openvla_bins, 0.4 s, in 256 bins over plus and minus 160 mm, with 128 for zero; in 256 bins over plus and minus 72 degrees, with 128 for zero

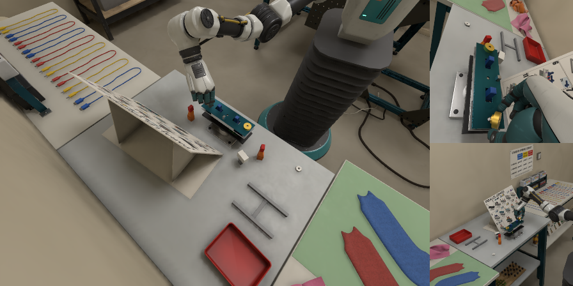R -27 -150 680, 3 49 87, 40 79 -46, 16, tips 15 25 125, 15 70 126, 6 43 74, -10 40 66, -22 39 60. Base. Camera 630, 2 -50 -87

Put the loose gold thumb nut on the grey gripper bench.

128 128 128 128 128 128 0 128 133 128 128 122 128 128 128 128 128 128 128 128 128 128 128 128 128
